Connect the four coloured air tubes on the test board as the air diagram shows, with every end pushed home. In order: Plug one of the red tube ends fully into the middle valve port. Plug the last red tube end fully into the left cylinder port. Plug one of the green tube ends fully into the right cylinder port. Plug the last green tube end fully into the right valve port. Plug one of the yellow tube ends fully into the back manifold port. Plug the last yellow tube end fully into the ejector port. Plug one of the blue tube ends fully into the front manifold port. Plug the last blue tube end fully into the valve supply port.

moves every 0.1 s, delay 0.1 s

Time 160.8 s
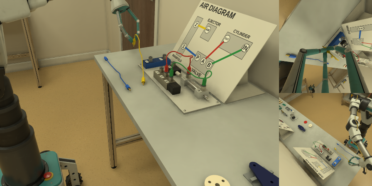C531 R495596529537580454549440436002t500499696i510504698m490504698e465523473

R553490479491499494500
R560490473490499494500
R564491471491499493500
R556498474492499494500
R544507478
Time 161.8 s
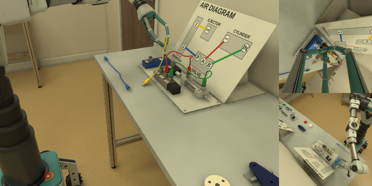C531 R528598515546567442542426448002t500499696i510504698m490504698e464531474

hold
hold
hold
hold
Re500505499
hold
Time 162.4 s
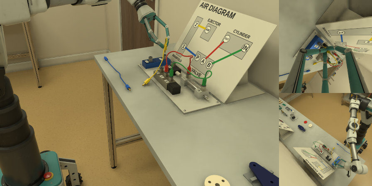C531 R528599515546567442542426448002t500499696i510504698m490504698e463532474

Re501507498
hold
R497500500499499500500e500512499
R497502499497499500500e496519501
R497506497496499501500e495522502
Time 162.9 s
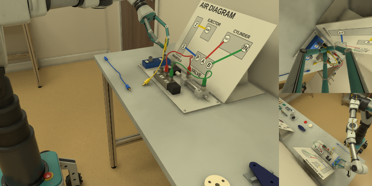C531 R528599515546567442542426448002t500499696i510504698m490504698e464534473

R498508495
R499509495
R499508497
R498507498
hold
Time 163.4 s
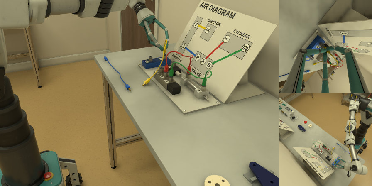C531 R528602514546565440543424451001t500499696i510505698m490504698e464541473

hold
hold
hold
hold
hold
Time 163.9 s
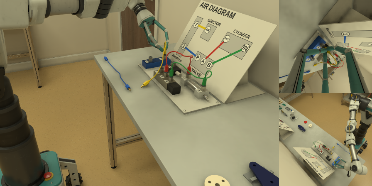C531 R527603514546565440543424451001t500500696i510505698m490504698e463541473

hold
R499499499502501501500t500500499i490495496m510495496
R501497498508501506500t500489502i499500499m501501499
R503495496515501512500t500481504i507505501m492506501e535498469
R504493493520500516500t500482504i509506502m490507502e547496455
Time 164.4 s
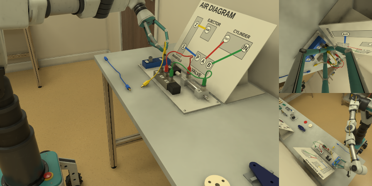C531 R527603515545567441544426449004t500496696i510505698m490504698e465541472

R505492491523500518500i509505502e548493449
R504491491524500519500i504502500m497502500e543494448
R504492491525500519500e539494448
R504493492525500519500e534497449
R503493492524501519500
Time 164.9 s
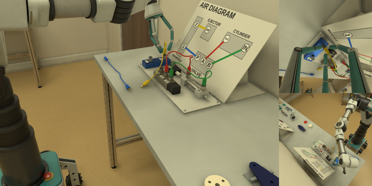C531 R529603513524592469560460430030t500479700i519511699m481511699e486540448

R503494492524501519500
R504495492523500518500
R503496494517500513500
hold
R499498500
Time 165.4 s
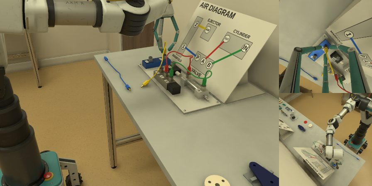C531 R529602512502600498564497423031t500479700i519511699m481511699e493544432

R498499501501500501500
hold
R499499500
Rt500506499i496498500m504498500
R500498500
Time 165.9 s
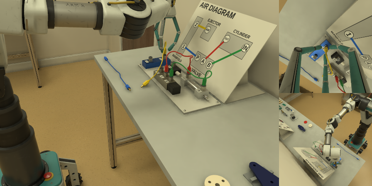C531 R529602513500600500564500423030t500479700i519511699m481511699e493544432

R500497500t500505500m504498500
Rt500504500i497498500m504498500
Rt500504500i497498500m504498500
Rt500504500i497498500m504498500
Rt500504500i497498500m503498500
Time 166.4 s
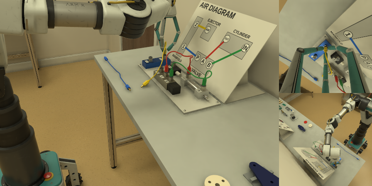C531 R529601513500600500564500423014t500488699i513507699m488507699e493544432

Rt500504500i497498500m503498500
Rt500499500i496498500m499500500
Rt500501500i499500500m501499500
R499501501t500515494i483491493m518489492
R499504501t500526489i470483484m532481484
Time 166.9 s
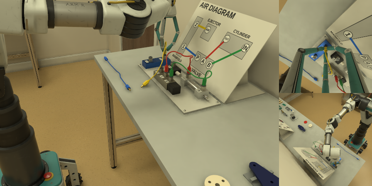C531 R529601513500600500564500423010t500490699i510506699m489507700e493544432

R500507502t500526488i468481482m533481482
R500510501t500526488i467480481m534479481
R500514501t500529486i463477478m538477477
R500516501t500532485i459475475m542475474
R500517500t500533483i458474473m544474472
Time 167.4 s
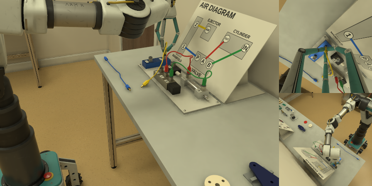C531 R529603513500600500564500423006t500493698i509506698m491506698e493545432

Rt500534483i458475474
Rm543474473
R501512500
hold
hold
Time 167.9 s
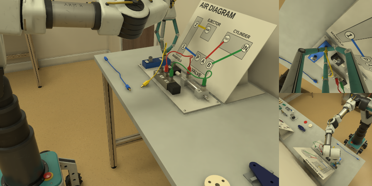C531 R529604513500600500564500423006t500493697i508506698m491506698e493545432

R501505500
R501499500
R501498500
hold
hold
hold
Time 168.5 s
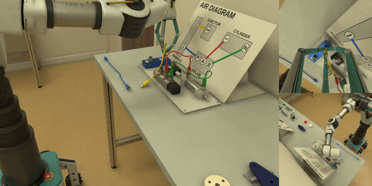C531 R529604513500600499564500423006t500493697i508506698m491506698e493545433

Rt500518493i478487489m524486489
Rt500501500i500500501m500500501
Rt500499500i501500500m499500500
Rt500499500i501501500m499501500
Rt500499499i501501499m500501499
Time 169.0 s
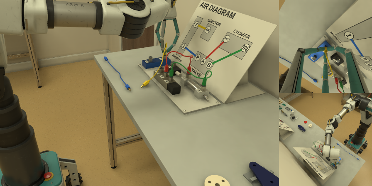C531 R530603513500600500564500423010t500490698i510506699m488507699e493544432

Rt500499499i502501499m499501499
Rt500492500i506503500m494504500
Rt500490501i507503501
Rm496502501
Rt500498501i503501501
R497492501t500500501
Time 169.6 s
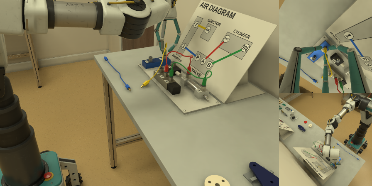C531 R530604513500600500564500423028t500479699i517510699m482511699e493545432

R495480501
R491463500
R488448497499501500500
R480450487497506502500e506470491
R469467472494513504500e510474478
